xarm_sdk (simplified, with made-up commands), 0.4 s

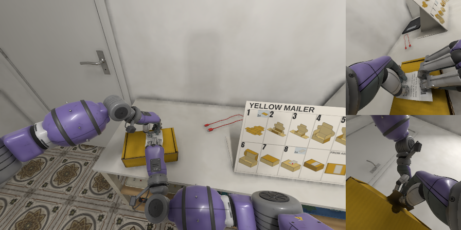R 486 112 862, 87 16 -47, 46 12 88, 0, tips 15 43 124, 21 53 125, 4 54 125, -12 48 121. L 553 122 854, 1 -1 -100, -68 74 -2, 15, tips 15 -32 124, 21 -61 126, 4 -62 125, -13 -62 122. Base. Camera 173 6 1312, 74 6 -66, 8 -100 0
right.set_servo_cartesian([485.8, 111.7, 861.6, 118.1, 1.8, 101.5])
right.set_gripper_position(0)
right.move_thumb(14.7, 42.7, 123.7)
right.move_index(20.8, 53.2, 124.8)
right.move_middle(3.6, 53.5, 125.2)
right.move_ring(-12.3, 48.3, 121.0)
left.set_servo_cartesian([552.8, 122.3, 853.9, -179.0, 0.0, -137.4])
left.set_gripper_position(131)
left.move_thumb(14.7, -31.9, 124.1)
left.move_index(21.0, -61.4, 125.6)
left.move_middle(4.2, -61.8, 125.4)
left.move_ring(-12.5, -62.2, 121.9)
base.move(0.0, 0.0, 0.0)

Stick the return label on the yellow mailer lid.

right.set_servo_cartesian([486.0, 111.5, 861.6, 118.1, 1.8, 101.5])
right.move_thumb(14.7, 54.0, 119.5)
right.move_index(20.2, 44.0, 121.0)
right.move_middle(4.1, 49.0, 122.8)
right.move_ring(-12.3, 48.4, 120.9)
left.set_servo_cartesian([552.8, 121.7, 845.2, -178.9, 0.1, -137.4])
left.set_gripper_position(136)
left.move_thumb(14.7, -31.7, 124.2)
left.move_middle(4.2, -62.3, 125.4)
left.move_ring(-12.6, -62.2, 121.1)
base.move(0.0, -0.2, 0.0)
